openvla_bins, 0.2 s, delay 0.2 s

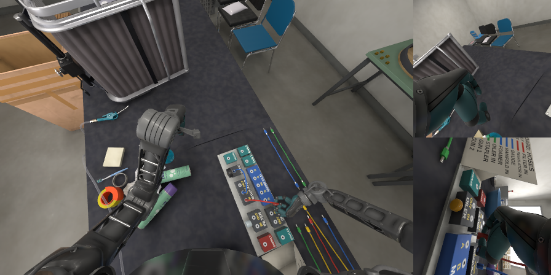R 350 351 726, -70 5 71, -29 89 -35, 2, tips 17 34 106, 18 58 108, 6 45 62, -10 43 56. L -91 -46 529, 0 36 93, 0 93 -36, 11, tips 18 -28 106, 18 -65 107, 6 -43 75, -10 -41 66. Base. Head 0 69. Camera 895, 0 -36 -93

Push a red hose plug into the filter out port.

101 143 123 131 120 135 0 128 128 128 128 128 128 128 128 128 128 128 128 128 128 128 128 128 128 30 128 128 128 128 128 128 128 128 128 128 128 128 128 128 128 128 128
